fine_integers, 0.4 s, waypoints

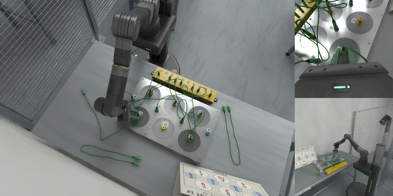R 617 204 78, -33 55 -76, 86 51 -1, 25. Base. Camera 909 418 1195, -34 -17 -93, -44 90 0
61741,20423,7801,-12414,-21629,-4477,2540,0,0,0

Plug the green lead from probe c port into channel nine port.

63214,17965,17482,-12423,-21641,-4467,2540,-11,2,-2
